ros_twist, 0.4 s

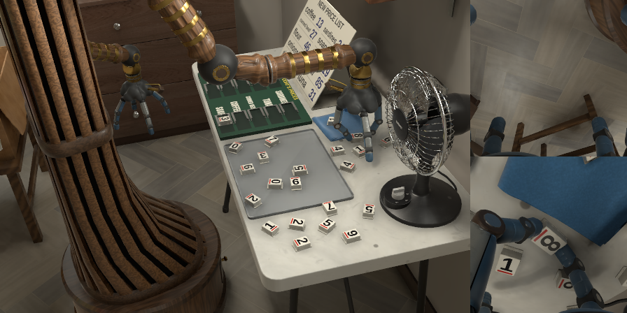R 675 -376 760, 0 0 -100, 93 -37 0, 29, tips 0 -23 178, 140 0 161, 0 25 178, -140 0 161. L 198 419 567, 0 0 -100, 0 -100 0, 195, tips 0 110 179, 110 0 179, 0 -110 179, -110 0 179. Base. Camera -242 -1572 1774, 31 75 -58, 90 -44 -8

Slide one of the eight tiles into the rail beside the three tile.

right_twist: {linear: {x: 0.000, y: 0.002, z: 0.033}, angular: {x: 0.00, y: 0.00, z: 0.00}}
right_gripper: {position: 0.014}
right_thumb: {thumb_x: 0.000, thumb_y: 0.000, thumb_z: 0.000}
right_index: {index_x: 0.000, index_y: 0.000, index_z: 0.000}
right_middle: {middle_x: 0.000, middle_y: 0.000, middle_z: 0.000}
right_ring: {ring_x: 0.000, ring_y: 0.000, ring_z: 0.000}
left_twist: {linear: {x: 0.000, y: 0.000, z: 0.000}, angular: {x: 0.00, y: 0.00, z: 0.00}}
left_gripper: {position: 0.195}
left_thumb: {thumb_x: 0.000, thumb_y: 0.000, thumb_z: 0.000}
left_index: {index_x: 0.000, index_y: 0.000, index_z: 0.000}
left_middle: {middle_x: 0.000, middle_y: 0.000, middle_z: 0.000}
left_ring: {ring_x: 0.000, ring_y: 0.000, ring_z: 0.000}
cmd_vel: {linear: {x: 0.000, y: 0.000}, angular: {z: 0.000}}
